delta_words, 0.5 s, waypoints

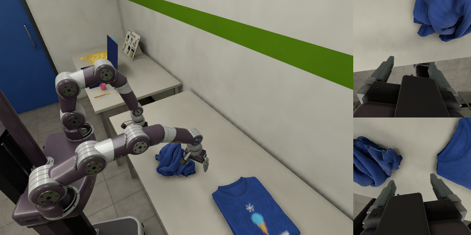R 61 865 682, 8 99 9, 85 -2 -52, 94. L -251 877 901, 0 100 0, 17 0 -99, 94. Base. Camera 1034, -3 63 78, 100 5 0

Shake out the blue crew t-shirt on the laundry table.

R left 10 down 10 away 15 tipnear 1 ccw 5 tipleft 1 L right 0
